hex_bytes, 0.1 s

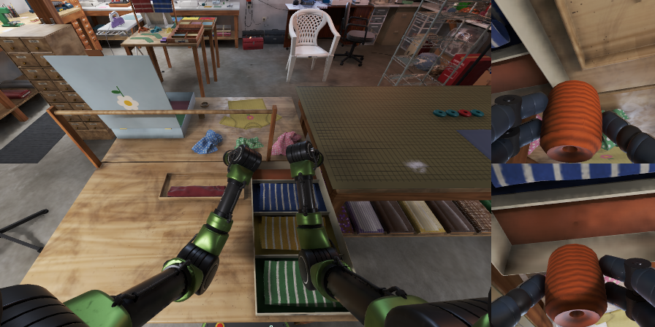R 253 651 577, 0 85 52, -100 0 0, 38, tips 0 -27 145, 12 28 146, -12 28 146. L -18 644 565, 20 85 49, -93 0 38, 39, tips 0 28 145, 12 -27 146, -12 -29 146. Base. Head 0 48. Camera 781, 0 74 67, 100 0 0

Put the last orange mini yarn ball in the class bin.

7F07F9883800800800CFE800800800800800800800800800800800800800800800CF3800800800800800800800800800800800800800800
